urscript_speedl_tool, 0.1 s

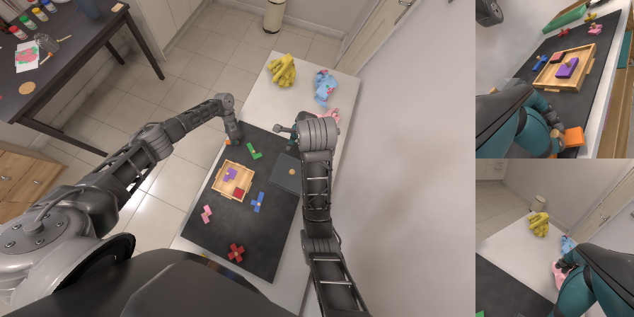R 201 513 260, 0 100 0, 41 0 91, 96, tips 15 -12 123, 21 106 124, 4 106 125, -13 107 122. L -31 783 354, 0 100 0, -44 0 90, 7, tips 15 -33 124, 23 -55 125, 6 -55 126, -10 -42 60. Camera 824, 0 95 31, 100 0 0

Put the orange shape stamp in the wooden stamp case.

speedl(in_tool([0.000, 0.000, 0.000, 0.00, 0.00, 0.00]), a=5) # right
rq_move(0) # right
set_thumb([0.000, 0.000, 0.000]) # right
set_index([0.000, 0.000, 0.000]) # right
set_middle([0.000, 0.000, 0.000]) # right
set_ring([0.000, 0.000, 0.000]) # right
speedl(in_tool([-0.004, -0.002, -0.032, 0.00, -0.01, -0.43]), a=5) # left
rq_move(255) # left
set_thumb([0.000, 0.000, 0.000]) # left
set_index([0.000, 0.000, 0.000]) # left
set_middle([0.000, 0.000, 0.000]) # left
set_ring([0.000, 0.000, 0.000]) # left
